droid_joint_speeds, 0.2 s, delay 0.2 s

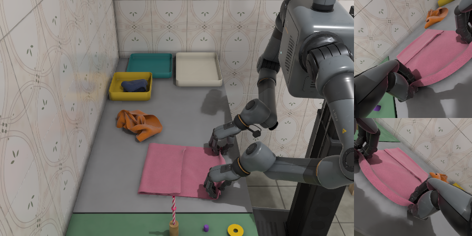R joints 9 24 -84 108 -30 -80 87, 319 49 837, 8 1 -100, 99 8 8, 1, tips 17 39 122, 24 57 124, 6 58 124, -13 53 121. L joints -19 73 -51 124 -29 -40 93, 327 251 837, 6 0 -100, -100 7 -6, 1, tips 18 -41 121, 25 -59 124, 6 -59 124, -13 -54 121. Torso joints 770. Base. Camera 380 1099 1734, 8 -81 -58, -99 -10 0

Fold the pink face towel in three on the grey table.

[0.04, -0.01, 0.18, 0.30, 0.26, -0.21, -0.30, 1.00, 0.000, 0.000, 0.000, 0.000, 0.000, 0.000, 0.000, 0.000, 0.000, 0.000, 0.000, 0.000, 0.02, 0.27, 0.10, 0.34, 0.30, -0.11, -0.08, 1.00, 0.000, 0.000, 0.000, 0.000, 0.000, 0.000, 0.000, 0.005, 0.002, 0.000, 0.000, 0.000, 0.001, 0.000, 0.000, 0.00]
